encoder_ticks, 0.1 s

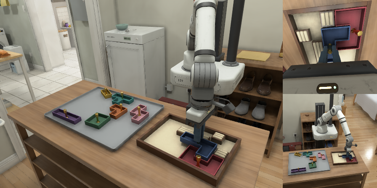R joints -23 41 98 0 41 118, 578 221 921, 0 0 -100, 100 -8 0, 12. Torso joints 555. Base. Camera 1131 409 1378, -71 -54 -45, -58 81 -6
1784,2518,3162,2044,2510,3394,12,555,0,0,2048

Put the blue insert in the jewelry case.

1784,2522,3163,2044,2505,3394,7,555,0,0,2048
